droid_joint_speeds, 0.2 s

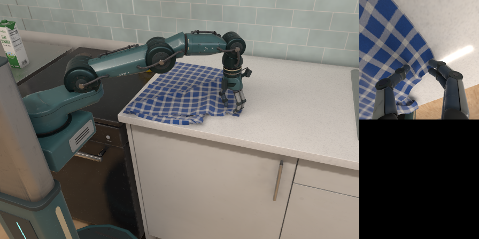R joints 31 28 72 24 -1 82 60, 421 -478 82, 0 -3 -100, -48 -88 3, 34, tips 0 -24 122, 10 24 123, -10 24 123. Torso joints 694. Camera -503 -665 699, 75 31 -58, 36 -93 -4

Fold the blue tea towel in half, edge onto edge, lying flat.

[0.01, 0.00, 0.06, 0.03, 0.04, -0.03, -0.01, 0.68, 0.000, 0.000, 0.000, 0.000, 0.000, 0.000, 0.000, 0.000, 0.000, 0.000]
